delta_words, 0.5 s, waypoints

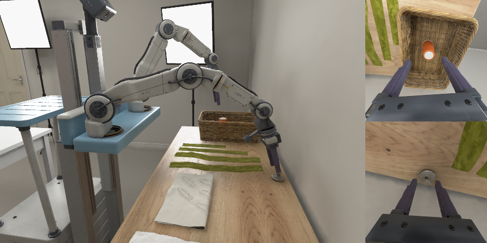R 362 432 833, 31 95 0, -1 0 100, 44. L 198 270 1329, 16 99 1, -5 -1 100, 76. Camera 1374, 0 28 96, 100 1 0

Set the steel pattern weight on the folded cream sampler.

R right 17 down 33 away 3 tipaway 0 L right 0
